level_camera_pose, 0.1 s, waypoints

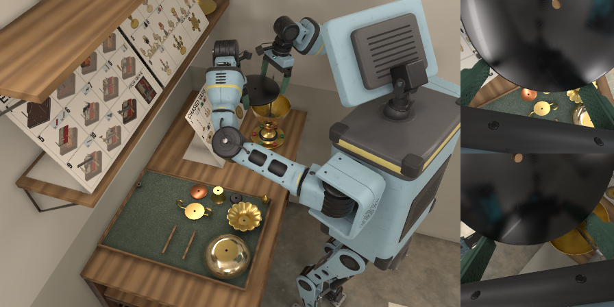R 150 866 1151, -16 98 -10, -53 0 85, 110. L 15 867 1066, 16 98 10, 53 0 -85, 110. Base. Camera 1274, -1 74 67, 100 1 0
R538716538484598490447500585110 L504717516516598510553500415110 B500500500

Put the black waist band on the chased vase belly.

R536716537482598489447500585110 L506717518518598511552500415109 B500496481
